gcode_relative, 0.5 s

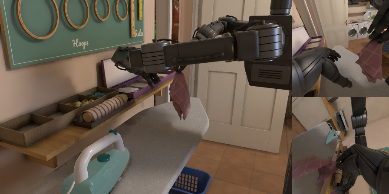R 403 14 1144, 43 13 -89, 3 99 16, 0, tips 12 37 103, 17 47 106, 3 45 105, -11 41 102, -23 42 92. L 514 34 1079, -56 -15 -81, -16 98 -7, 76, tips 13 5 104, 18 -84 105, 3 -83 106, -10 -84 103, -23 -81 89. Base. Camera -9 1013 1366, 48 -82 -30, -86 -50 0

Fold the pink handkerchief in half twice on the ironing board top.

T2 G91 G1 X-34.8 Y-23.7 Z-8.0 A-1.7 B-1.7 C-10.7 S80.6
T2 M100 (index) 0.1 -1.2 -0.9
T2 M100 (ring) -0.2 -1.2 -0.8
T2 M100 (little) -0.7 -2.5 -0.9
